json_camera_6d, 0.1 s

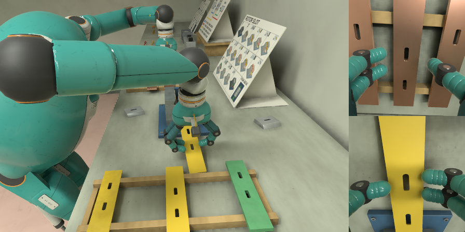R 44 80 708, 4 78 62, -99 10 -7, 33, tips 0 -26 129, 12 24 130, -12 24 130. L -27 -188 1189, 5 90 42, -100 6 -2, 49, tips 0 34 145, 12 -32 147, -12 -32 147. Base. Camera 401, -5 -90 -43
{"right": {"position": [0.044, 0.080, 0.708], "rotation": [0.121, 0.613, -0.781, -0.992, 0.104, -0.072], "gripper": 0.033, "thumb": [0.000, -0.026, 0.129], "index": [0.012, 0.024, 0.130], "middle": [-0.012, 0.024, 0.130]}, "left": {"position": [-0.027, -0.188, 1.189], "rotation": [0.041, 0.422, -0.906, -0.998, 0.062, -0.016], "gripper": 0.049, "thumb": [0.000, 0.034, 0.145], "index": [0.012, -0.032, 0.147], "middle": [-0.012, -0.032, 0.147]}, "base": [0.000, 0.000, 0.000]}

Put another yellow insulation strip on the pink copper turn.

{"right": {"position": [0.044, 0.079, 0.705], "rotation": [0.121, 0.612, -0.781, -0.992, 0.104, -0.072], "gripper": 0.031, "thumb": [0.000, -0.025, 0.128], "index": [0.012, 0.023, 0.130], "middle": [-0.012, 0.023, 0.130]}, "left": {"position": [-0.027, -0.189, 1.189], "rotation": [0.041, 0.422, -0.906, -0.998, 0.062, -0.016], "gripper": 0.049, "thumb": [0.000, 0.034, 0.145], "index": [0.012, -0.032, 0.147], "middle": [-0.012, -0.032, 0.147]}, "base": [0.000, 0.000, 0.000]}
